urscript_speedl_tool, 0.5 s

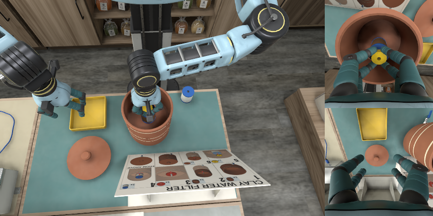R -266 537 227, 0 100 0, 100 0 7, 62, tips 18 -39 131, 19 39 131, -19 39 131, -19 -40 131. L -32 589 257, 0 100 0, -99 0 -16, 6, tips 19 11 130, 19 -11 130, -19 -12 130, -19 11 130. Base. Camera 818, 3 92 40, 100 -3 0

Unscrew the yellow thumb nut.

speedl(in_tool([0.000, 0.000, 0.000, 0.00, 0.00, 0.00]), a=5) # right
rq_move(112) # right
set_thumb([0.000, 0.000, 0.000]) # right
set_index([0.000, 0.000, 0.000]) # right
set_middle([0.000, 0.000, 0.000]) # right
set_ring([0.000, 0.000, 0.000]) # right
speedl(in_tool([0.002, 0.000, 0.000, 0.00, -0.01, -1.93]), a=5) # left
rq_move(255) # left
set_thumb([0.000, 0.000, 0.000]) # left
set_index([0.000, 0.000, 0.000]) # left
set_middle([0.000, 0.000, 0.000]) # left
set_ring([0.000, 0.000, 0.000]) # left
set_base([0.000, 0.000, 0.000])
